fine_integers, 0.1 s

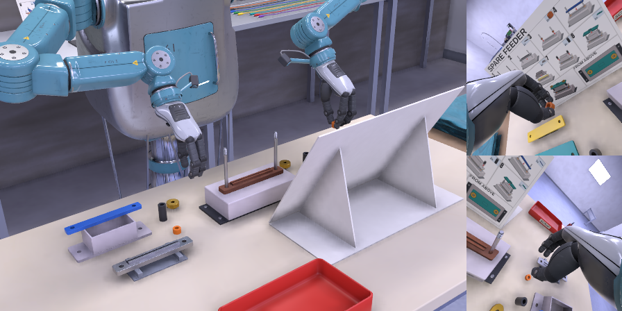R 425 -167 145, 0 0 -100, 99 -11 0, 36, tips 15 21 124, 24 72 125, 7 72 125. L 460 218 158, 0 0 -100, -99 -13 0, 9, tips 14 -31 124, 24 -55 126, 6 -54 125. Base. Camera 1396 -706 713, -75 50 -44, 57 82 -3
42450,-16693,14463,23371,20975,36,3577,1504,2137,12415,2412,7213,12535,673,7215,12534,45950,21781,15751,-23615,20642,-4,883,1446,-3099,12434,2418,-5521,12633,615,-5442,12546,0,0,0

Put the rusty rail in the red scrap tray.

42095,-12768,17863,23095,21280,36,3571,1488,2154,12414,2417,7219,12533,670,7222,12531,45941,21776,15774,-23613,20645,-14,0,1677,-4787,11935,2131,-4383,12209,580,-4829,12261,1,2,0
